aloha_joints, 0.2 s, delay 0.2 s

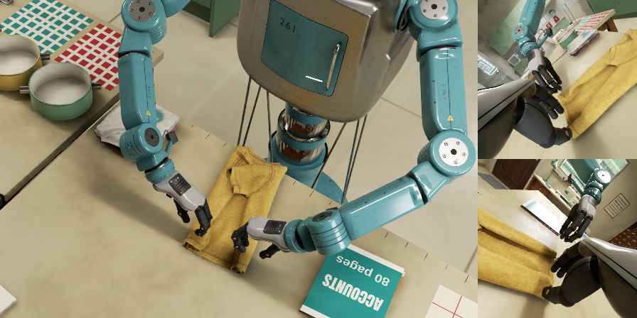R joints 76 15 -98 54 -48 40 108, 549 3 838, 1 20 -98, 12 97 20, 29, tips 16 25 124, 21 69 125, 5 69 125. L joints 67 38 -75 70 114 -52 -69, 540 152 860, 3 -17 -98, -18 97 -17, 28, tips 15 -25 124, 21 -68 125, 4 -68 125. Torso joints 323. Base. Camera 1328 477 2166, -57 -29 -77, -54 84 9
[1.161, 0.664, -1.311, 1.219, 1.982, -0.914, -1.197, 0.29, 0.015, -0.025, 0.124, 0.021, -0.068, 0.125, 0.004, -0.068, 0.125, 1.333, 0.257, -1.711, 0.939, -0.842, 0.700, 1.878, 0.30, 0.016, 0.025, 0.124, 0.021, 0.069, 0.125, 0.005, 0.069, 0.125, 0.323, 0.000, 0.000, 0.000]

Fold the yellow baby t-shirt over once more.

[1.161, 0.664, -1.311, 1.219, 1.982, -0.914, -1.196, 0.29, 0.015, -0.026, 0.124, 0.021, -0.067, 0.125, 0.004, -0.068, 0.125, 1.296, 0.209, -1.612, 0.771, -0.779, 0.913, 1.629, 0.30, 0.016, 0.025, 0.124, 0.021, 0.068, 0.126, 0.004, 0.069, 0.125, 0.323, 0.000, 0.000, 0.000]
